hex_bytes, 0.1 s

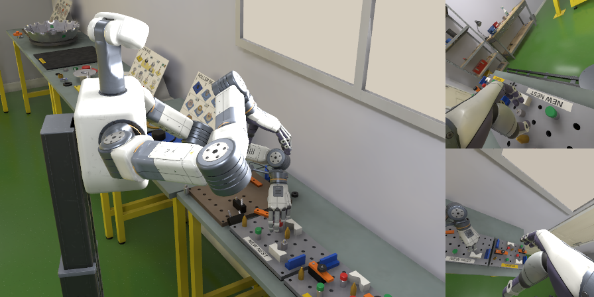R 114 672 1345, 0 100 0, 99 0 16, 96, tips 15 -12 123, 21 106 124, 4 106 125, -13 107 122, -28 104 102. L 168 1046 1521, 2 100 -4, 7 4 100, 39, tips 15 -19 125, 23 -74 126, 6 -74 126, -10 -40 66, -22 -39 59. Base. Camera 1126, 0 44 90, 100 1 0

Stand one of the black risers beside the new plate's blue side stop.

80080080080080080000080080080080080080080080080080080080080080080088C8B47EC8098058D4978800800800800800800800800800800800800800800800800800800
